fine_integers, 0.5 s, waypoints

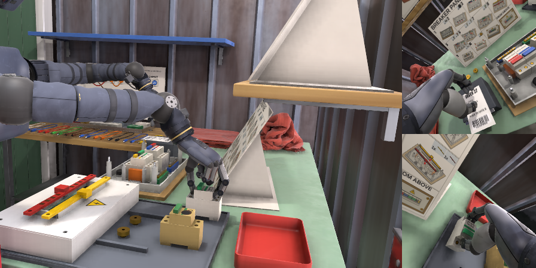R 727 -169 896, 0 0 -100, 99 -14 0, 39, tips 15 20 124, 24 74 125, 7 74 125, -10 43 56, -22 41 51. L 500 344 961, 0 0 -100, -99 13 0, 25, tips 15 -27 124, 24 -67 125, 6 -67 126, -10 -40 66, -22 -39 59. Base. Camera 774 -968 1192, -8 98 -19, 99 9 5
72741,-16900,89597,23741,20570,0,3891,1464,2010,12414,2399,7392,12524,694,7411,12511,-1000,4334,5580,-2170,4149,5112,50033,34442,96118,20739,-23573,-15,2545,1511,-2665,12401,2370,-6697,12512,591,-6723,12557,-1000,-3983,6643,-2151,-3949,5916,0,0,0

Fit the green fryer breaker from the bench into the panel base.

72720,-16919,96087,23742,20561,9,2446,1801,5438,11284,2207,5690,12123,600,5708,11968,-1013,4365,5554,-2099,4064,5193,50006,34450,96130,20739,-23574,-8,2572,1521,-2642,12404,2368,-6702,12510,588,-6645,12559,-1004,-3976,6646,-2129,-3950,5918,-1,-2,-1
